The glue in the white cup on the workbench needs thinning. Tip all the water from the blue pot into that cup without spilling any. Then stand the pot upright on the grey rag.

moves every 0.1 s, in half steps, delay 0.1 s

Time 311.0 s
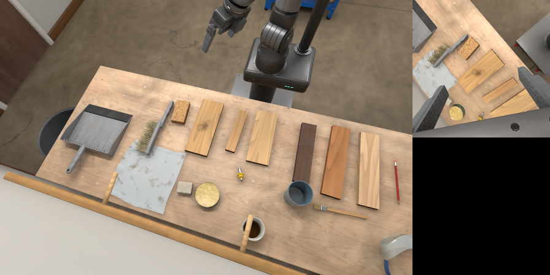C567 R500642390463593505569523569110e579600468

hold
R503502495497500501500
R509508487494502501500
R522516469486504500500
R535526449477504501500
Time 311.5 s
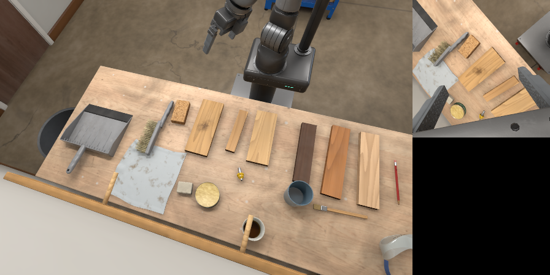C567 R502643388463593503569525568110e579600469

R551538430468506500500
R562548414462506495500
R572552404458506490500
R575554399459506486500
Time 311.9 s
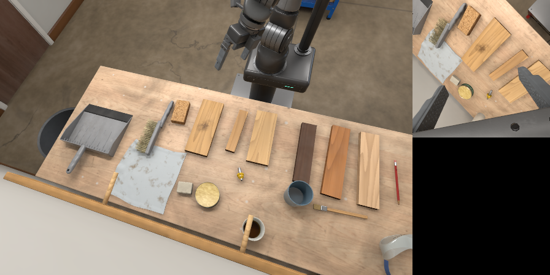C567 R512651373464592484572538558110e581601471

R577556400461508483500
R575558399463508479500
R577558400464508478500
R577558400468506476500
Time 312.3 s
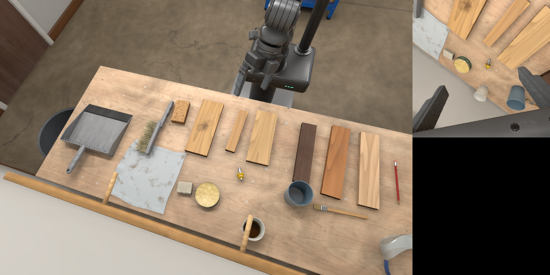C567 R527662353473588461580543542110e579600469

R577558400474508475500
R577560400478508472500
R574562400481510472500
R573562402483512471500
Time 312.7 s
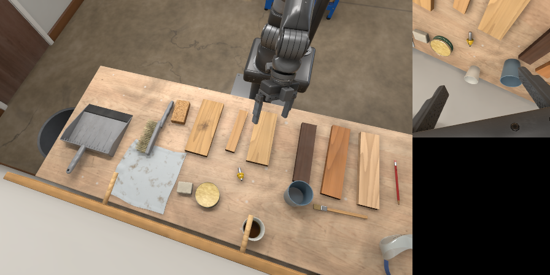C567 R542674333485584447589535530110e573599459

R571564401487514474500
R568566401491516474500
R566570402495518475500
R562572404497520473500
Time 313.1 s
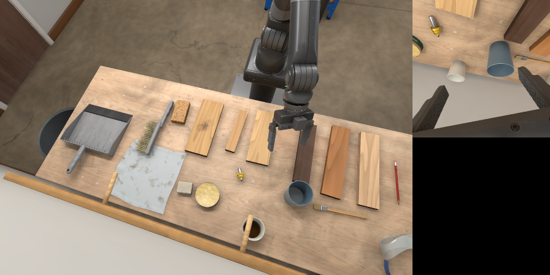C567 R556687313494581442596520518110e565600442

R550570413497522476500
R537564429498522479500
R524550448499518484500
R510534468499514487500
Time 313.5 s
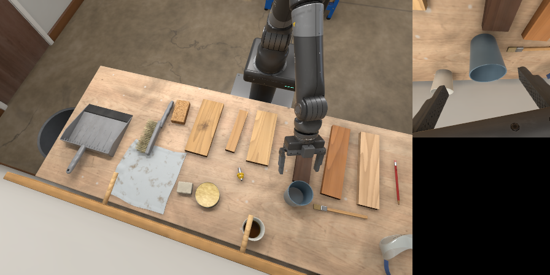C567 R565701296499581441600504504110e560606421

R503518482500508493500
R500506493499504497500
R501502498
hold
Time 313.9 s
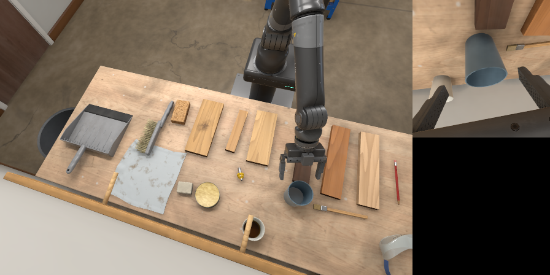C567 R566704293499581441600500498110e560608415

hold
R500508493
R501516484
R503534471
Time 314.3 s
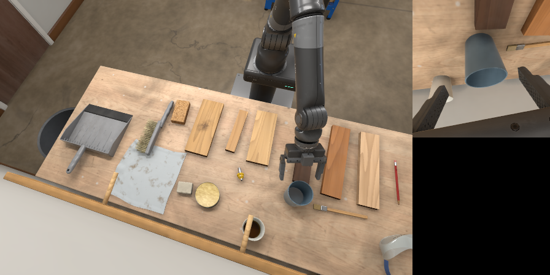C567 R566705292499581441600500498110e561609415

R503544461
R505556455
R502554455
R503548463
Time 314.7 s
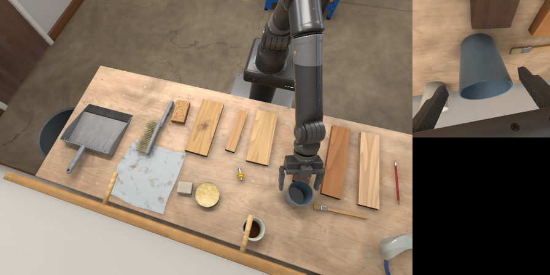C567 R567715284499581442600500498110e561613405

R499536470
R501524481
R499514487
R501506496
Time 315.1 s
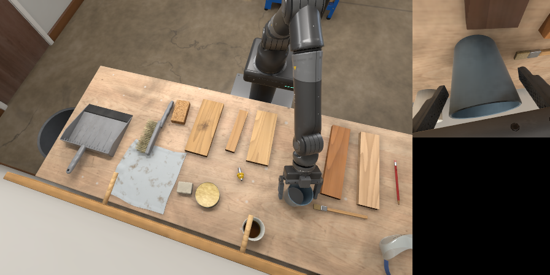C567 R567722279499581441600500498110e561619397

hold
R500500500
R498500499500500500460
R500500500500500500460
R499498502500500500460
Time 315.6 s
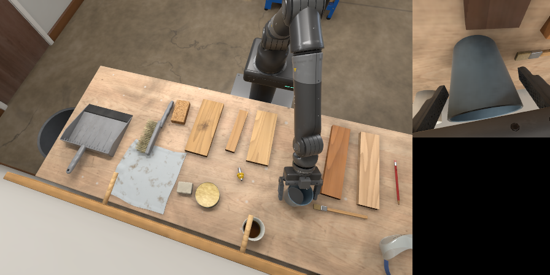C567 R567722278499581441600500498110e561619396

R499498502500500500460
R500500500500500500460
R500500500500500500460
R500500500500500500490
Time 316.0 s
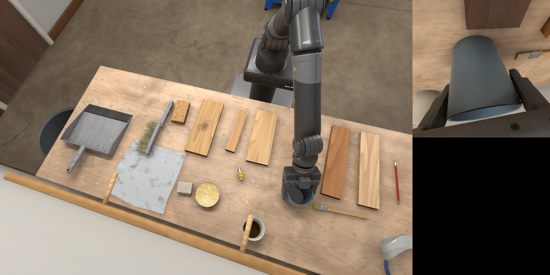C567 R567722278499581441600500498084e561619396

R500500500500500500490
R500500500500500500490
R500494500
R500486500
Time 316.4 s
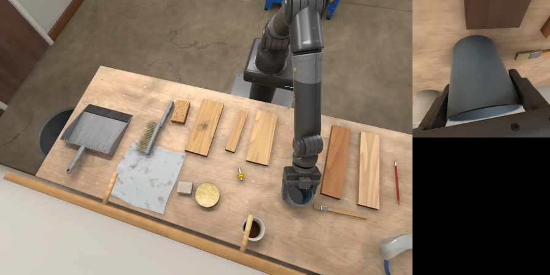C567 R567722278499581441600500498083e561619396

R500470500
R500458500
R500448500
R502448501
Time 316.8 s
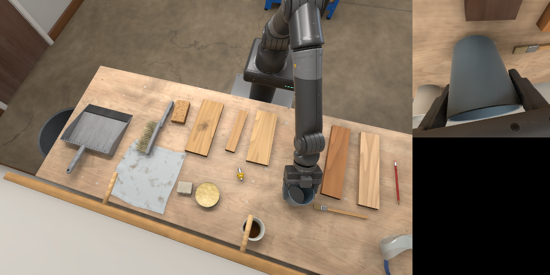C567 R566717278499581441600500498083e561618398

R500458500
R500474500
hold
R500494500
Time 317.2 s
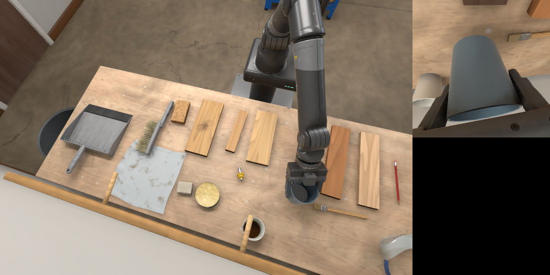C567 R567709279499581441600500498083e560615402

hold
hold
R497494498499498502500
R491490496499496504500
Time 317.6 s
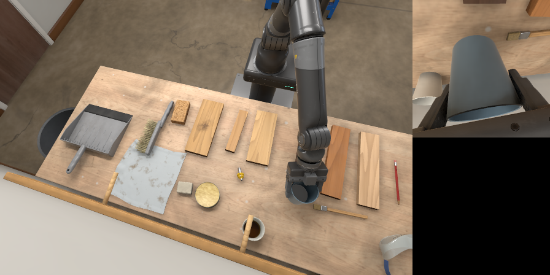C567 R567709279499581441600500498083e560615402

R478480492502492508500
R467474487501490513500
R451468483503486517500
R439466480502482521500e465508495
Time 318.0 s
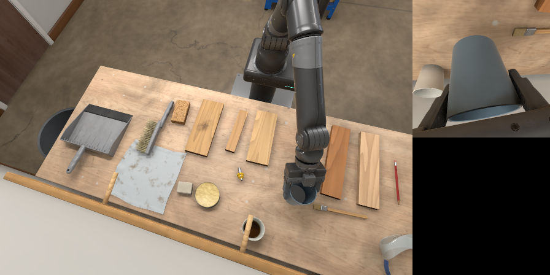C567 R563705277497581442600505503083e558615402

R422466480506480523500e459512493
R416470478506478526500
R411476477509478526500
R410482479511480527500
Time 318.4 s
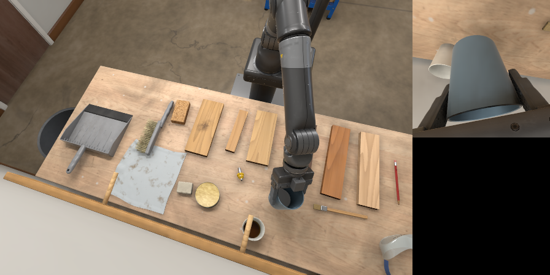C567 R548699273492583444596521517083e551618401

R408490478513480526500
R409496476515480527500
R409504476516482526500
R414510477518484527500
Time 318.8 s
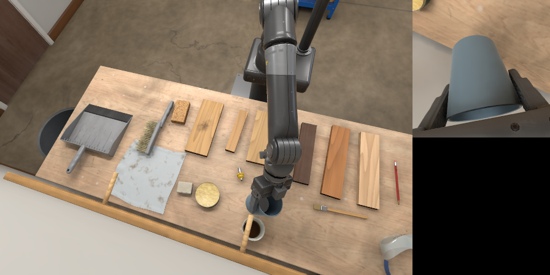C567 R530696269484585450587535533083e544623395

R418516475521484526500
R424524472522486528500
R438530470522488528500
R456534469522488528500
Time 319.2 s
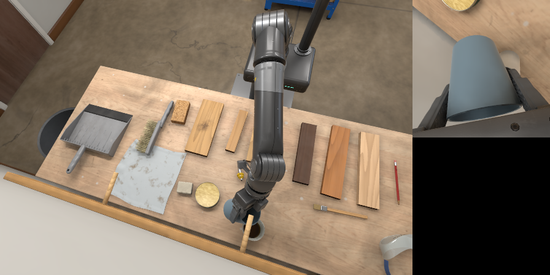C567 R513699264474588461575544549083e540633385

R472534471519490525500
R488528475514494522500
R495520482509498516500
R501512488504500508500
